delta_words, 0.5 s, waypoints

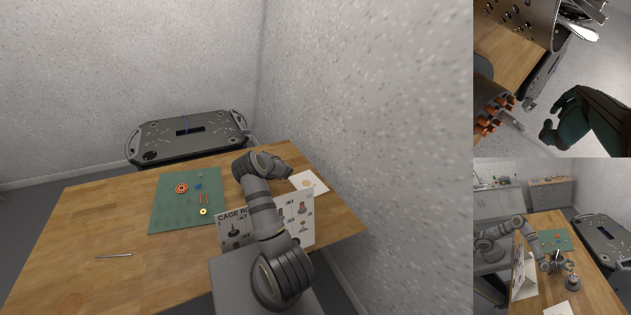R 180 640 670, 32 36 87, -94 -1 35, 5, tips 15 26 90, 15 52 91, 6 36 61. Base. Camera 816, 0 71 71, 100 0 0

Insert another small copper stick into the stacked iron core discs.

R left 69 up 50 near 57 cw 23 tipleft 28 close 2t500501500i500500501m499500501 B500500500
